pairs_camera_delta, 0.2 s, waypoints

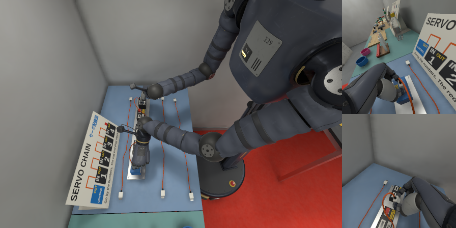R -171 -82 931, -42 55 72, -3 -80 60, 6, tips 15 32 125, 15 62 126, 7 45 64, -10 42 57, -22 42 52. L -177 242 771, -32 59 75, -8 -80 59, 4, tips 16 -33 124, 15 -60 126, 7 -45 63, -10 -43 56, -22 -42 51. Base. Camera 1560, 2 -59 -81

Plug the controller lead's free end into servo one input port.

R: position x=-1 y=+0 z=+0 rotation rx=+0.0 ry=+0.0 rz=+0.0 grip=-6 thumb thumb_x=+1 thumb_y=+7 thumb_z=-2 index index_x=+1 index_y=-7 index_z=-2 middle middle_x=+0 middle_y=+0 middle_z=+0 ring ring_x=+0 ring_y=+1 ring_z=-1 little little_x=+1 little_y=-1 little_z=+0 | L: position x=-1 y=+0 z=+2 rotation rx=+0.2 ry=+0.3 rz=-0.1 grip=-4 thumb thumb_x=+2 thumb_y=-31 thumb_z=-14 index index_x=+6 index_y=+32 index_z=-16 middle middle_x=+0 middle_y=+0 middle_z=+0 ring ring_x=+1 ring_y=+0 ring_z=+1 little little_x=+1 little_y=+0 little_z=+0 | base forward=+0 left=+0 turn_left=+0.0
